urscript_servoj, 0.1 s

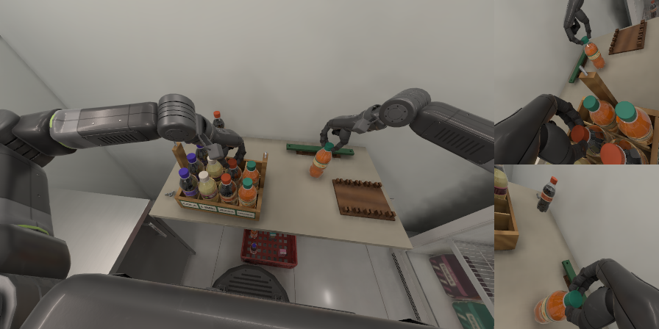R joints 89 57 -88 99 86 -54 6, 520 -224 1086, 0 0 -100, 80 60 0, 20, tips 15 28 124, 24 63 125, 6 64 125, -10 41 58, -21 41 53. L joints 91 52 -87 127 71 -62 38, 392 97 1098, 0 0 -100, -73 68 0, 20, tips 15 -30 123, 23 -65 125, 6 -65 124, -10 -40 63, -21 -39 57. Torso joints 396. Head 7 50. Camera 69 9 1484, 64 8 -77, 12 -99 0
servoj([1.5585, 0.9920, -1.5406, 1.7241, 1.5053, -0.9463, 0.1057]) # right
rq_move(202) # right
set_thumb([0.015, 0.028, 0.124]) # right
set_index([0.024, 0.063, 0.125]) # right
set_middle([0.006, 0.064, 0.125]) # right
set_ring([-0.010, 0.041, 0.058]) # right
set_little([-0.021, 0.041, 0.053]) # right
servoj([1.5798, 0.8990, -1.5203, 2.2185, 1.2318, -1.0796, 0.6563]) # left
rq_move(202) # left
set_thumb([0.015, -0.030, 0.123]) # left
set_index([0.023, -0.065, 0.125]) # left
set_middle([0.006, -0.065, 0.124]) # left
set_ring([-0.010, -0.040, 0.063]) # left
set_little([-0.021, -0.039, 0.057]) # left
set_torso([0.396])
set_head([0.1239, 0.8730])

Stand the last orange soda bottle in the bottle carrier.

rq_move(241) # right
set_thumb([0.016, 0.041, 0.121]) # right
set_index([0.023, 0.057, 0.123]) # right
set_middle([0.006, 0.056, 0.122]) # right
set_ring([-0.010, 0.042, 0.056]) # right
set_little([-0.021, 0.042, 0.051]) # right
servoj([1.5819, 0.9000, -1.5186, 2.2187, 1.2350, -1.0806, 0.6553]) # left
rq_move(241) # left
set_thumb([0.016, -0.047, 0.118]) # left
set_index([0.022, -0.056, 0.123]) # left
set_middle([0.006, -0.057, 0.121]) # left
set_ring([-0.010, -0.040, 0.061]) # left
set_little([-0.020, -0.040, 0.055]) # left
